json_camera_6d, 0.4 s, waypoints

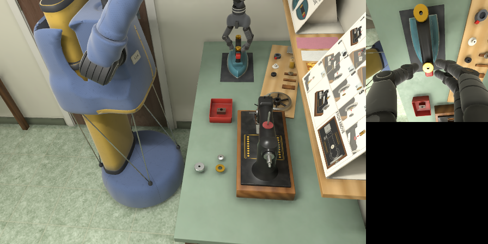R 270 -374 1578, 9 71 70, 95 15 -28, 38, tips 0 -31 176, 15 29 178, -15 30 178. Base. Camera 1801, -9 -71 -70
{"arm": {"position": [0.270, -0.374, 1.578], "rotation": [0.305, -0.688, 0.658, 0.948, 0.151, -0.281], "gripper": 0.038, "thumb": [0.000, -0.031, 0.176], "index": [0.015, 0.029, 0.178], "middle": [-0.015, 0.030, 0.178]}, "base": [0.000, 0.000, 0.000]}

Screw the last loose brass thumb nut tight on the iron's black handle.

{"arm": {"position": [0.270, -0.374, 1.578], "rotation": [0.309, -0.687, 0.658, 0.946, 0.154, -0.284], "gripper": 0.026, "thumb": [0.000, -0.022, 0.176], "index": [0.015, 0.021, 0.178], "middle": [-0.015, 0.021, 0.178]}, "base": [0.000, 0.000, 0.000]}
